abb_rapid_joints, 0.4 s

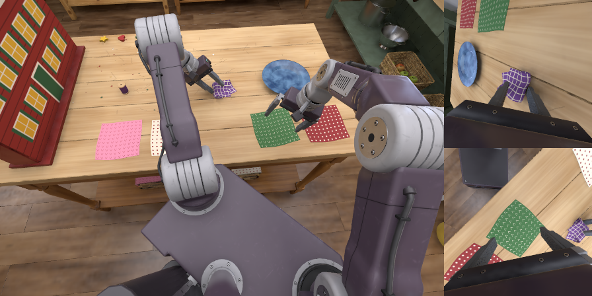R joints -35 43 81 15 46 10, 439 137 92, 5 25 -97, -26 94 23, 110. L joints 53 56 81 45 55 -34, 447 456 30, 45 -37 -81, -62 53 -58, 46. Torso joints 607. Camera -10 43 698, 34 28 -90, 64 -77 0
T_ROB_R: MoveAbsJ [-34.9,43.1,81.4,14.9,45.7,10.4], vmax, fine, tool0;
T_ROB_R: g_MoveTo 110.0;
T_ROB_L: MoveAbsJ [53.4,56.1,80.9,45.1,54.8,-34.2], vmax, fine, tool0;
T_ROB_L: g_MoveTo 46.2;
Set_torso [606.9];

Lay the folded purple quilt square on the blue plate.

T_ROB_R: MoveAbsJ [-34.6,43.0,81.5,15.1,45.6,10.2], vmax, fine, tool0;
T_ROB_L: MoveAbsJ [49.8,50.3,82.0,34.3,52.3,-22.5], vmax, fine, tool0;
T_ROB_L: g_MoveTo 52.5;
